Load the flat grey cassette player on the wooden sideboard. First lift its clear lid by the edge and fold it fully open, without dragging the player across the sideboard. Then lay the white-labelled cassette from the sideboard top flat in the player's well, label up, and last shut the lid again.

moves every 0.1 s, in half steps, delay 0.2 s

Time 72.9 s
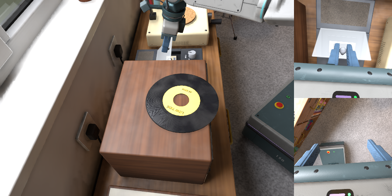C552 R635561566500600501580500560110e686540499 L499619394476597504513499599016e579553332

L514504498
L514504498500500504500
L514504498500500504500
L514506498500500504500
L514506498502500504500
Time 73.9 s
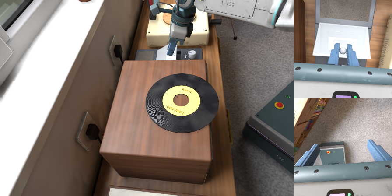C552 R635561566500600501580500560110e686540499 L503622393470595505513499599016e584555328

L512508500500500504500
L512508500500500506500
L510508500
L510508500502500504500
L510508500502500504500
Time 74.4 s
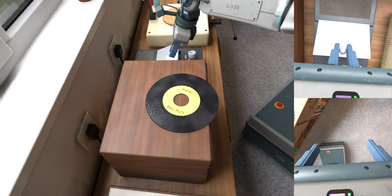C552 R635561566500600501580500560110e686540499 L505625393466594505513500599016e587556328

L510508500
L510508500500500504500
L510508500500500504500
L508510500500500506500
L508508500
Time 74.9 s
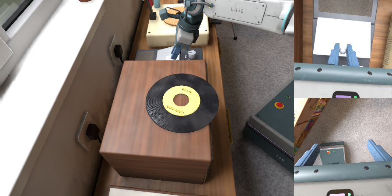C552 R635561566500600501580500560110e686540499 L506627393464593505513499599016e589557327

L508508498502500504500
L508508498502500504500
L506508498
L506504498500500502500
hold
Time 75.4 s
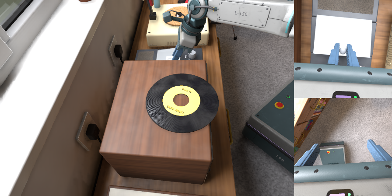C552 R635561566500600501580500560110e686540499 L507630393461592506513499599016e591559327

hold
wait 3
L504498500
L504498500500500502500
L504500500
L504500500
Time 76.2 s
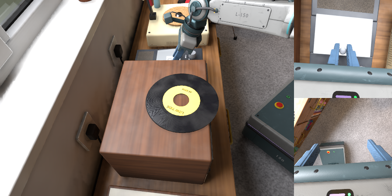C552 R635561566500600501580500560110e686540499 L508630393460592506513499599016e592559327

L504502500
L504500500500500502500
L504500500
L504500500
hold
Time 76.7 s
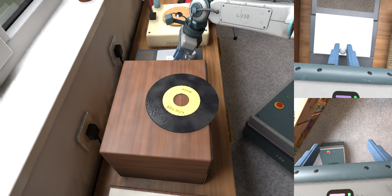C552 R635561566500600501580500560110e686540499 L508631393459591506513499599016e593559327

L506500500
L504500500500500502500
L506500500
hold
L504500500
